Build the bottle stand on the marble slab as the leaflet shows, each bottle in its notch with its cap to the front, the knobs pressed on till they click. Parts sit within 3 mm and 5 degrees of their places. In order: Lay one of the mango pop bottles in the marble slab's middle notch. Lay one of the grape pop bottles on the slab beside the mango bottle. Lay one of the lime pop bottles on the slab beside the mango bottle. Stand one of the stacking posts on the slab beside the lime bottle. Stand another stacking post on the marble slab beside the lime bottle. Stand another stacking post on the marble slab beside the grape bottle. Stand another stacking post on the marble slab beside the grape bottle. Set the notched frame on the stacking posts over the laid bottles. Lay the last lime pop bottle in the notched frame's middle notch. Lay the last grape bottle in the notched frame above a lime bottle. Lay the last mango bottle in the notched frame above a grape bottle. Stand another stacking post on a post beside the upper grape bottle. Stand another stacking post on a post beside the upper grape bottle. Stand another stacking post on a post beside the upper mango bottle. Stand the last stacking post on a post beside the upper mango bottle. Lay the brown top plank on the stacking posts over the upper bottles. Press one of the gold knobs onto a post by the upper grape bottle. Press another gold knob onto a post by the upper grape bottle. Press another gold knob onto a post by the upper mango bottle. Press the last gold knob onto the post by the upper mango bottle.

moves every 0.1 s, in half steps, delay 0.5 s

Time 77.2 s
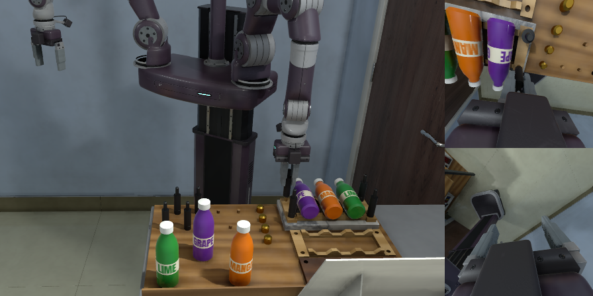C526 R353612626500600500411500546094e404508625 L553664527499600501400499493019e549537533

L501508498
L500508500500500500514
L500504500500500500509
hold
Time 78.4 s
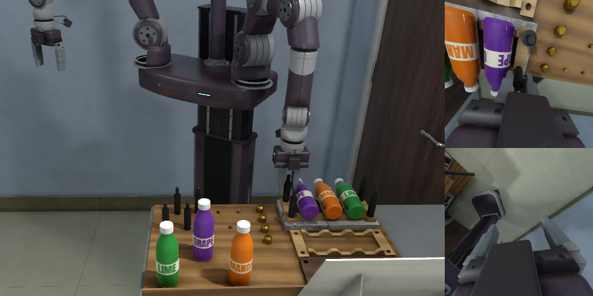C526 R353612626500600500411500546094e404508625 L553669527500600501400500493028e549541533

L508428494502454494500
L518438483502440494500
L528460469502432494500
L540488452499428496500
L549508438497428497492
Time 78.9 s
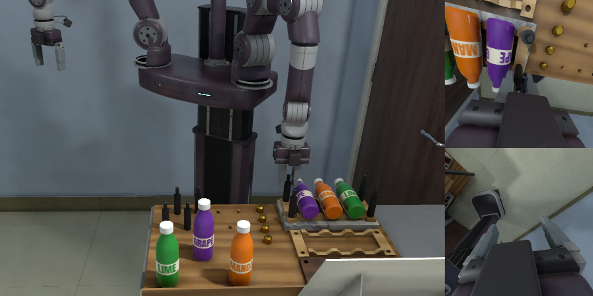C526 R353612626500600500411500546094e404508625 L553664527500600501400500492028e549536534

L556524429499428497500
L559532424498428499500
L559538426496430501500
L552542434494432500500
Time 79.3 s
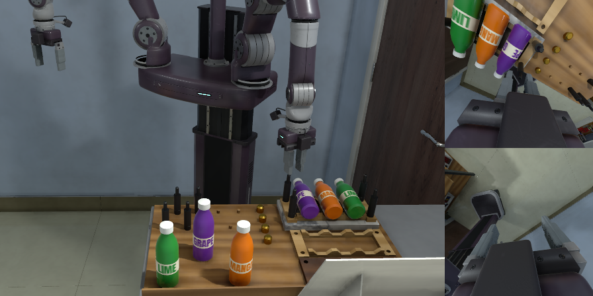C526 R353612626500600500411500546094e404508625 L555652524503600503409504458028e547526536

L538546453493440502500
L522548471495450503500
L510540487495464503500
L506528495496478501500
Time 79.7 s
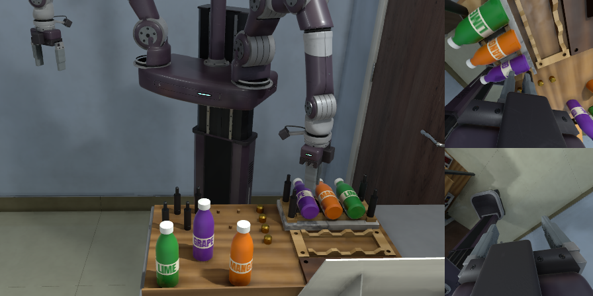C526 R353612626500600500411500546094e404508625 L568656508503600504452505413020e553534530

L502514501498488499500
L499504502498496499500
hold
L500498500
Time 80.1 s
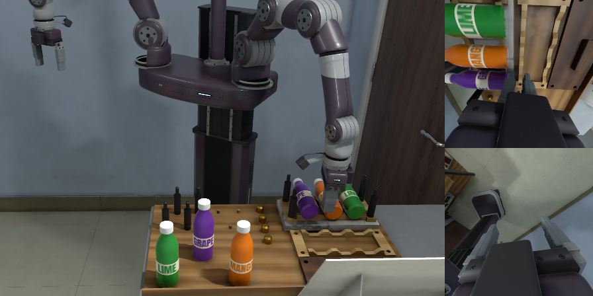C526 R353612626500600500411500546094e404508625 L576666497500600503496503400020e560546523

hold
hold
L499516502
L499534502
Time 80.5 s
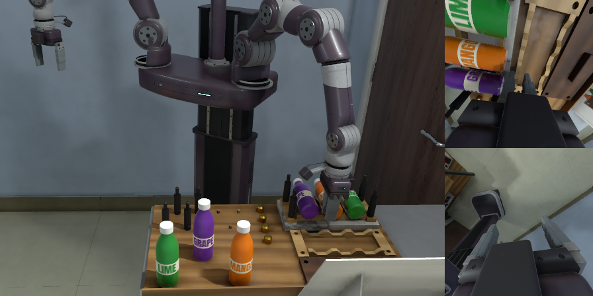C526 R353612626500600500411500546094e404508625 L577671496499600501507501400020e561550522

L500546500
L500550500
L500542500
L500528500
L499512502
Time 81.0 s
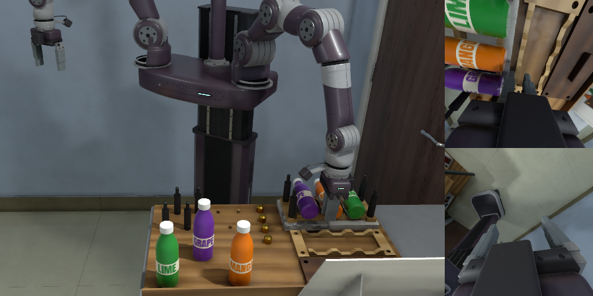C526 R353612626500600500411500546094e404508625 L577672496499600501507501400020e561551522

hold
L501498503
L501500503500502500480
hold
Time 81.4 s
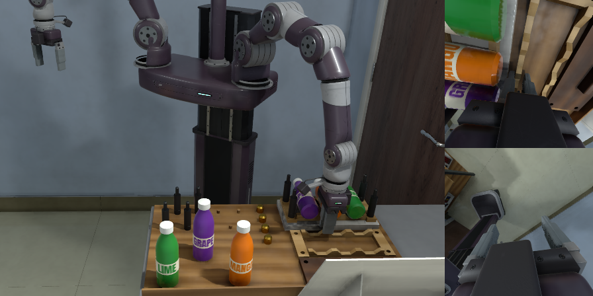C526 R353612626500600500411500546094e404508625 L577682496499600501507501400020e562560519

L500498500
hold
hold
hold
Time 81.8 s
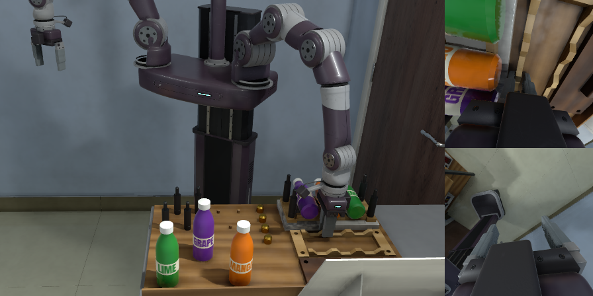C526 R353612626500600500411500546094e404508625 L577684496499600501507501400020e563562519

hold
hold
L499496502
hold
